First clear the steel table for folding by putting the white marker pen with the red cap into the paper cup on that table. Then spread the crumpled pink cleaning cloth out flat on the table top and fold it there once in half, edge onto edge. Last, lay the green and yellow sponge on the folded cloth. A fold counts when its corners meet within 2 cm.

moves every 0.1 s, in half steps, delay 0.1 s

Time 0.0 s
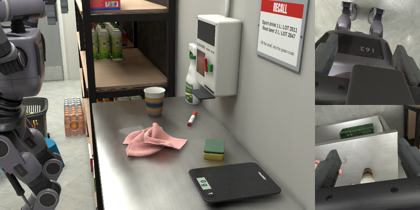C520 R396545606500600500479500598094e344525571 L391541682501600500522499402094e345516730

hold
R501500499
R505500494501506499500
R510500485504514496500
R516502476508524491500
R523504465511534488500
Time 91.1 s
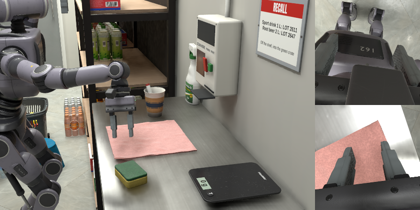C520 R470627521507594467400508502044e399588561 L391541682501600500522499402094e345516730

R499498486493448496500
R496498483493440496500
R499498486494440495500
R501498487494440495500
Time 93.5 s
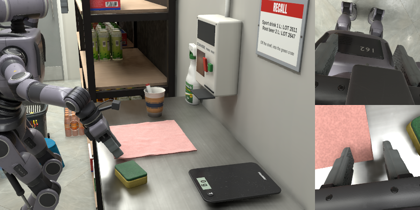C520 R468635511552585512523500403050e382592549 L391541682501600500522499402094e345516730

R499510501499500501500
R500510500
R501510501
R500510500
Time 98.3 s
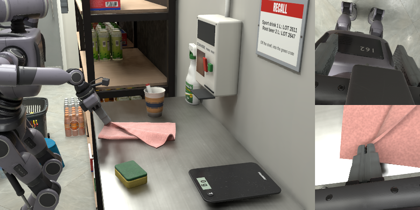C520 R450635574550586511522499402003e357578540 L391541682501600500522499402094e345516730

R499498501
R496488510500508500500
R496480520500516500500
R493486526500520500500
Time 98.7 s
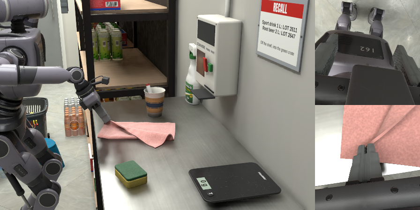C520 R449634576550586508518499402002e357578540 L391541682501600500522500402094e345516730

R493496526501520501500
R493506526501518501500
R493514526501516501500
R497510516500510500500
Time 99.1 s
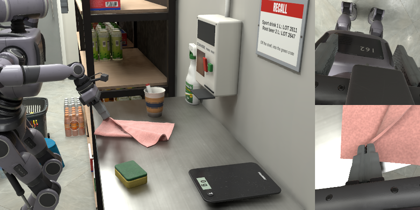C520 R448634581550586502504500400002e360580540 L391541682501600500522500402094e345516730

R499504504
hold
hold
hold
R496474489500504500500
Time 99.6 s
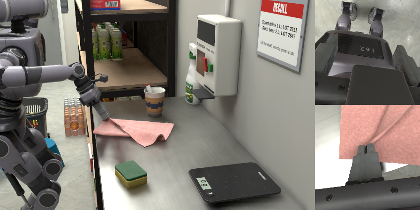C520 R447635583550586500501500400002e361581541 L391541682501600500522500402094e345516730

R494450476500510500500
R494442471501510501500
R495446466501510501500e486498498
R495446463500510500500
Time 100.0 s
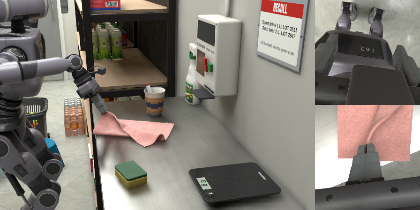C520 R446624577550587498495500400002e358579540 L391541682501600500522499402094e345516730

R492448466499510501500
R492450469499510501500
R494452473500510500500
R497454482500508500500
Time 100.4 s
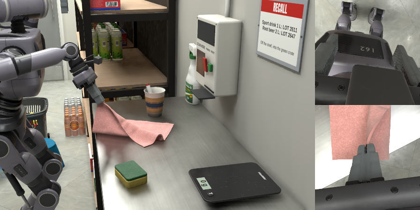C520 R445613570549587494487500401002e355579540 L391541682501600500522499402094e345516729

R500462494
R501478501500502500500
hold
hold
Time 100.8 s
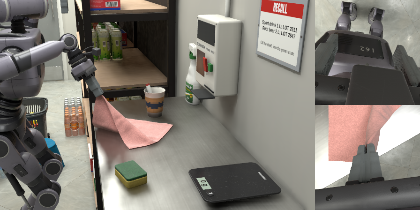C520 R444606569549587492485500401002e357579540 L391541682501600500522500402094e345516729

hold
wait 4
R505508531500506500500
R508518563500510500500
R510526573500512503500
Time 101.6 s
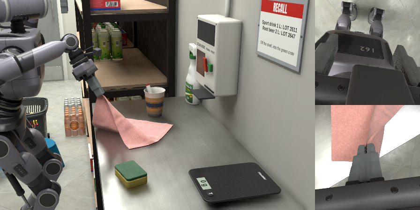C520 R445608574549587491482500402002e359580540 L390541681501600500522500402094e345516729

R510532570501512501500
R508538566501512501500
R508542563500512503500
R509548556500512500500
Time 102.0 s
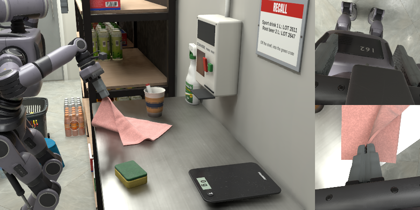C520 R447616591546588487472500404002e377590546 L391541682501600500522500402094e345516729

R509554548500510500500
R505556537501508501500e530522521
R505552528501506501500e519516514
R504552522500506500500
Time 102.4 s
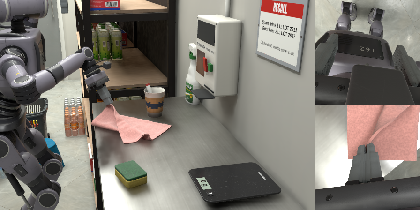C520 R449627599545588484466500406002e383595550 L391541682501600500522500402094e345516730

R502548515500506500500
R501528508
hold
hold
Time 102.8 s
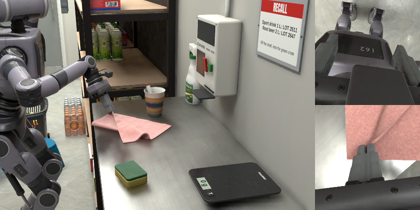C520 R449635601544588483463500407002e386599552 L391541682501600500522499402094e345516730

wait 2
R500500500500500500526
hold
R500500500
hold
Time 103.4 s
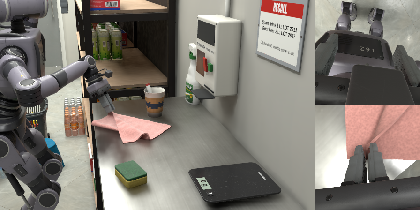C520 R449635601544588483463500407025e386599552 L391541682501600500522499402094e345516730

hold
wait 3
R503466487500502500522
R507438468500506500500
R514452445501520501500
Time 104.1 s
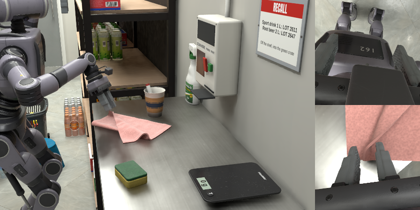C520 R450630599544588482462500407028e386598551 L391541682501600500522500402094e345516730

R522482424503534503500
R528496410503540503500
R530498406501542501500
R528500408500542503500
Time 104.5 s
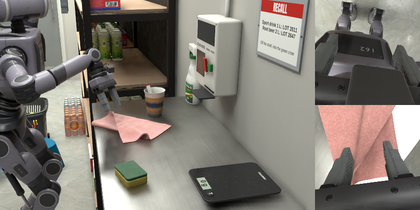C520 R455625582536589474440501420050e383595550 L391541682501600500522499402094e345516730

R530500409500542503500
R530500409501542501500
R530500409501542501500
R527500409501540501500
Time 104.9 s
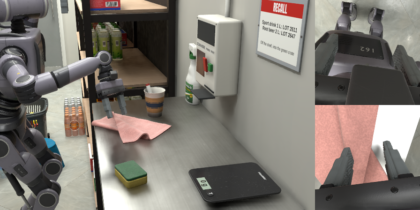C520 R461625562524591465417501444050e385595550 L391541682501600500522499402094e345516730

R526502413501540501500
R525510423500536500500
R520520441500530500500
R512538462500518500500
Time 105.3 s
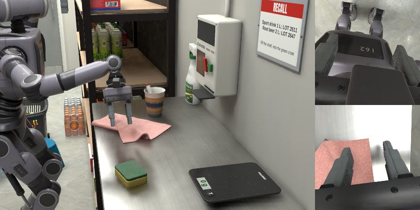C520 R467627543512591462405500470050e391595554 L391541682501600500522499402094e345516730

R506552484
R501536496
R500512500
hold
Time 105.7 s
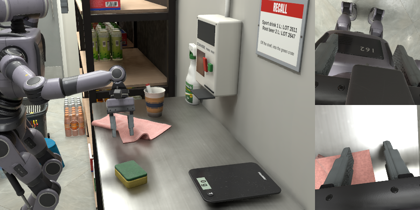C520 R468635540510592461403500475050e392598556 L391541682501600500522499402094e345516730

hold
R501500501499500501478
R503504503
R504508504
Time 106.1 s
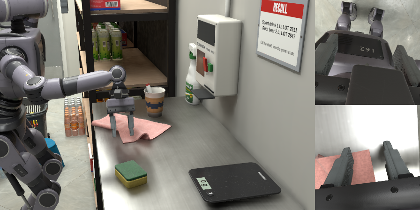C520 R468635540510591460403499475050e392598556 L391541682501600500522499402094e345516730

R504510504
R504510504499498499500
R504510504
R501510501
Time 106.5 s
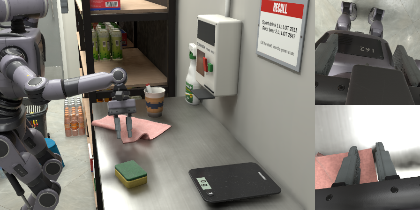C520 R469637541511591460403500474028e393598557 L391541682501600500522500402094e345516730

R500510500
R500510500
R500510500
R500512500
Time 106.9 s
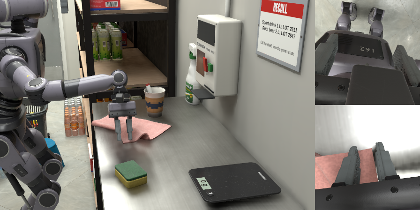C520 R469639541510591460403500474028e393599557 L391541682501600500522500402094e345516730

R500512500
R500500500
hold
hold
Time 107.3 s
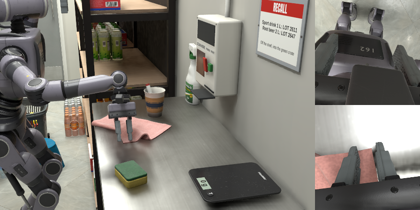C520 R469640541511591460403500474028e392599557 L391541682501600500522499402094e345516730

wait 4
R500504500
R500504500500500500472
R500504500
hold
hold
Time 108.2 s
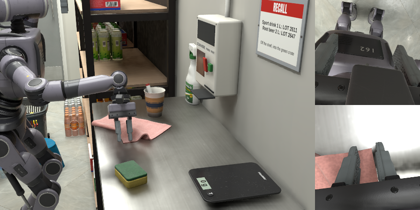C520 R469640541511591460403500474028e392599557 L391541682501600500522499402094e345516730

hold
hold
R500506500
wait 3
R500508500
hold
hold
R505468507500492500500
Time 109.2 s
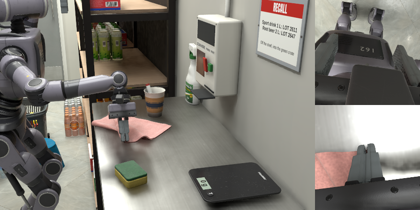C520 R470640541511591460403500474004e392600557 L390541682501600500522499402094e345516730

R511434515500482500500
R517420520499480499500
R524424527499478499500
R535432533497478500500
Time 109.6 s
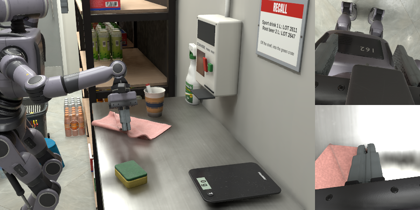C520 R472629544516591461407501464004e394596557 L390541682501600500522499402094e345516730

R545442540497478500500
R553454549497476497500
R559468554497476497500
R569486558497474497500
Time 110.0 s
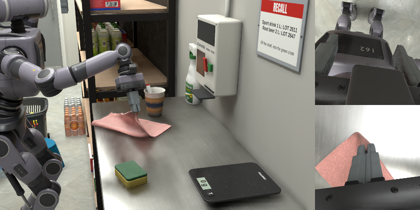C520 R483614554524590463416501446003e404591567 L391541682501600500522500402094e345516730

R576502565497472497500
R576526565497470497500
R572548558498470496500
R559566544498472496500
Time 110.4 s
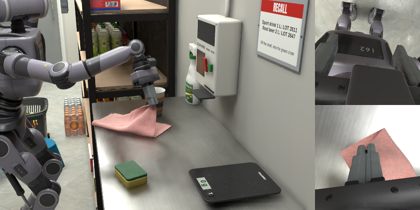C520 R497616567531589466427500432003e411589578 L391541682501600500522500402094e345516730

R544574531497474497500
R531574522497476497500
R521566513498478496500
R510540506500486497500
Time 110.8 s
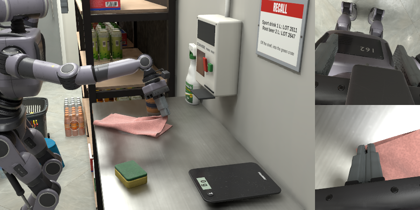C520 R507630574539588472442500419003e415594585 L391541682501600500522500402094e345516730

R504514501
hold
hold
hold
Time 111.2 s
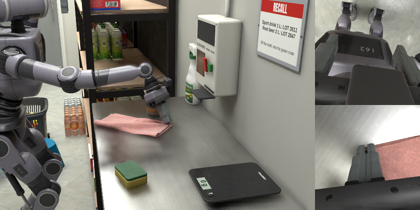C520 R509636575542587474447500415003e414596585 L391541682501600500522499402094e345516730

R499500499500500500525
hold
hold
hold
hold
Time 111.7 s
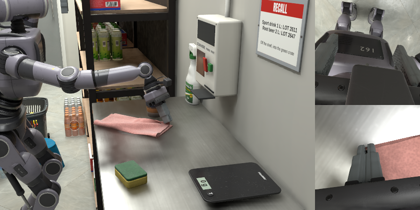C520 R509636575542587474447500415018e414596585 L391541682501600500522499402094e345516730

hold
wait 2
R490472484
R475448470501502501516
R445452478504514504500
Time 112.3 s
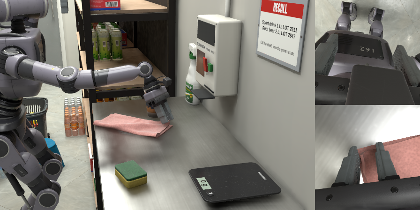C520 R508633574542587474447500415028e414596583 L391541682501600500522499402094e345516730

R419470498509524508500
R406482510510530509500
R403488519510532509500
R406496534512530511500
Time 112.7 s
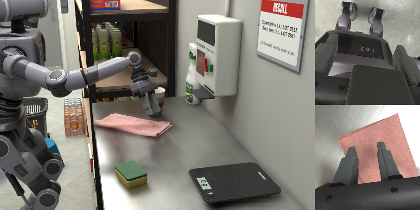C520 R492625572534590473434502425044e406596570 L391541682501600500522499402094e345516730

R412504548512528511500
R420512560510526509500
R423514568510526509500e489498488
R422516573510526509500e491484486
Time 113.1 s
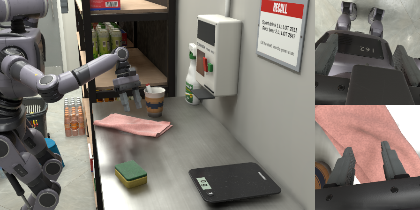C520 R472626582523594474420503440044e400599564 L391541682501600500522499402094e345516730

R422516573510526509500e495480490
R422516573512528511500e498476493
R430514567510526509500e498474493
R457510542507516507500
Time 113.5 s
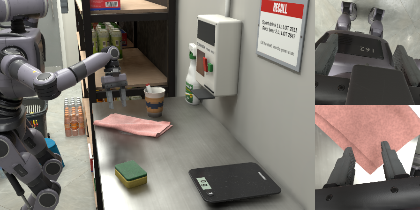C520 R455629598511597478410501457044e399595561 L391541682501600500522499402094e345516730

R484504515
hold
hold
R504526501
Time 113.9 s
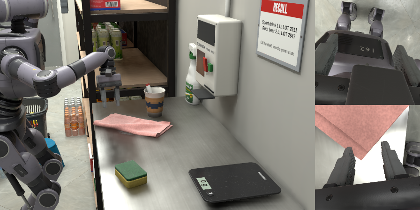C520 R449630603507598480407500464044e399593561 L391541682501600500522500402094e345516730

R506550500
R504546498
R500530500
R500514500
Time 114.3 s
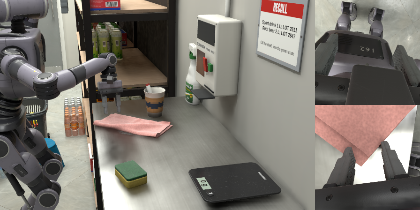C520 R450638603507598480407499464044e398595561 L391541682501600500522500402094e345516730

hold
R500500500
hold
R500500500501500499490
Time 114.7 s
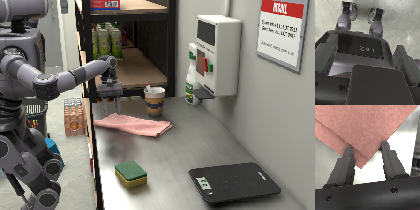C520 R450640603507598480407500464044e398596561 L391541682501600500522499402094e345516730

R500500500501500499460
R500500500500500500460
R500500500500500500460
R500500500500500500461
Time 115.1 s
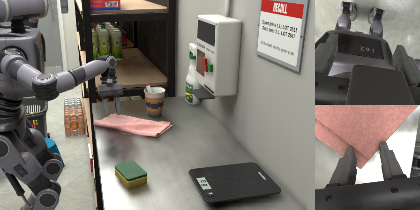C520 R450640603508598481407500464024e398596561 L391541682501600500522499402094e345516730

hold
hold
hold
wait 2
R500486497
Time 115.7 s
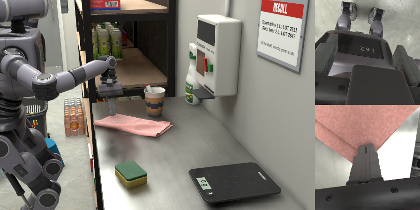C520 R450640603508598481407500464001e398596561 L391541682501600500522499402094e345516730

R500474494
R501468493
R501472493
R500484497
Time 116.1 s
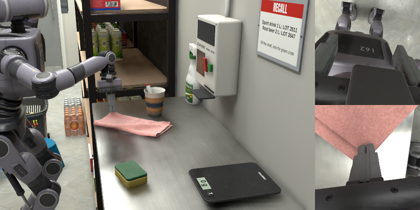C520 R450633601508598481407500464001e398594560 L391541682501600500522499402094e345516730

R499494499
hold
hold
R503474484
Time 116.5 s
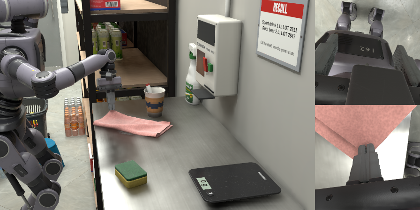C520 R450633601508598481407500464001e398594560 L391541682501600500522500402094e345516730

R505446470e495472493
R508436467e494456489
R511442472499500501500e498458493
R512462492e505474507
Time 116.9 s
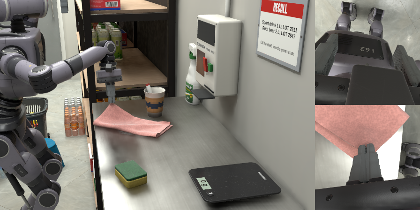C520 R451622595508598481407500464001e397588559 L390541682501600500522499402094e345515730

R511488518e512482513
R507522543e520496520
R506548559e525510523
R503566554e520516520
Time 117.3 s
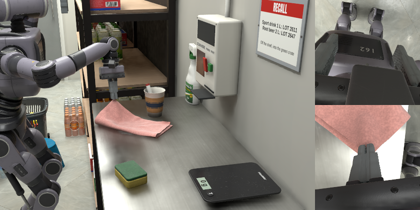C520 R453622601507598480407499464001e399584561 L391541682501600500522499402094e345515730

R501572541e512520513
R497564527e505526507
R497550516e503522505
R499528507
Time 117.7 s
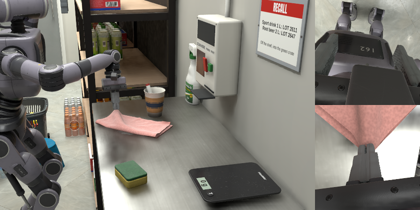C520 R453636609507598480407499464001e403589565 L391541682501600500522500402094e345516729

hold
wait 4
R500500500500500500535
hold
hold
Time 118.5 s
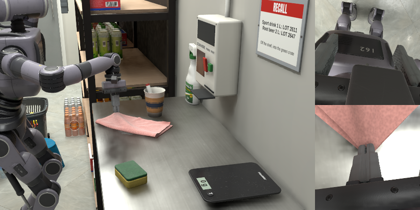C520 R453639610507598480407499464001e403590566 L391541682501600500522499402094e345515730

hold
hold
hold
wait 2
R505464486
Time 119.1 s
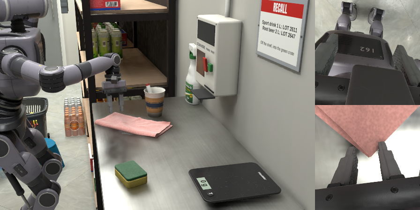C520 R453639610507598480407499464036e403590566 L391541682501600500522499402094e345515730

R511432470501496499464
R525442453498482496500
R539468441494466492500
R548484430492456491500
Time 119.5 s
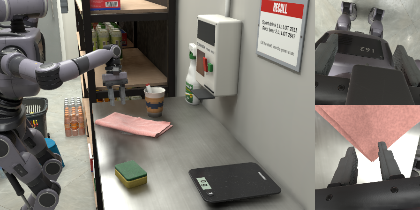C520 R458628602511597481411501455036e401587563 L390541682501600500522499402094e345515730

R552490426494454489500
R552490426492454488500
R552492429491454489500
R555494434491454489500
